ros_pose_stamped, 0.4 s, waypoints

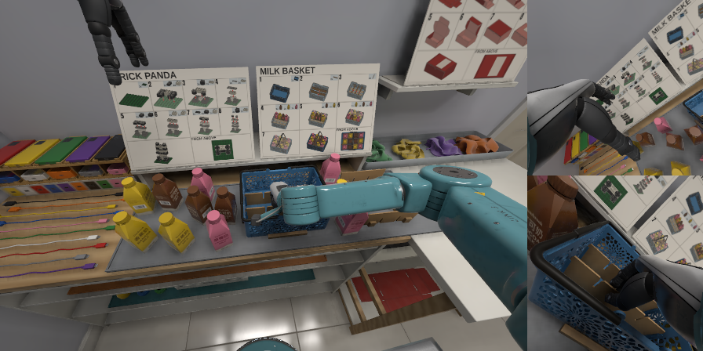R 483 -112 61, 10 -1 -99, 99 -7 10, 2, tips 15 38 124, 22 54 126, 3 55 125. L 542 148 442, 0 0 -100, -100 0 0, 96, tips 15 12 123, 21 -106 124, 4 -106 125. Camera 170 -14 513, 71 -13 -69, -18 -98 0
right_pose: {position: {x: 0.4827, y: -0.1115, z: 0.0606}, orientation: {x: 0.732, y: 0.679, z: 0.035, w: 0.038}}
right_gripper: {position: 0.0018}
right_thumb: {thumb_x: 0.0152, thumb_y: 0.0377, thumb_z: 0.1239}
right_index: {index_x: 0.0221, index_y: 0.0542, index_z: 0.1258}
right_middle: {middle_x: 0.0034, middle_y: 0.0550, middle_z: 0.1251}
left_pose: {position: {x: 0.5424, y: 0.1479, z: 0.4416}, orientation: {x: 0.707, y: -0.707, z: 0.000, w: 0.000}}
left_gripper: {position: 0.0960}
left_thumb: {thumb_x: 0.0152, thumb_y: 0.0120, thumb_z: 0.1231}
left_index: {index_x: 0.0212, index_y: -0.1057, index_z: 0.1242}
left_middle: {middle_x: 0.0041, middle_y: -0.1062, middle_z: 0.1253}

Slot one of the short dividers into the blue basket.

right_pose: {position: {x: 0.4774, y: -0.1260, z: 0.1781}, orientation: {x: 0.731, y: 0.680, z: 0.035, w: 0.038}}
right_gripper: {position: 0.0188}
right_thumb: {thumb_x: 0.0152, thumb_y: 0.0292, thumb_z: 0.1239}
right_index: {index_x: 0.0213, index_y: 0.0638, index_z: 0.1251}
right_middle: {middle_x: 0.0044, middle_y: 0.0636, middle_z: 0.1249}
left_pose: {position: {x: 0.5423, y: 0.1478, z: 0.4417}, orientation: {x: 0.707, y: -0.707, z: 0.000, w: 0.000}}
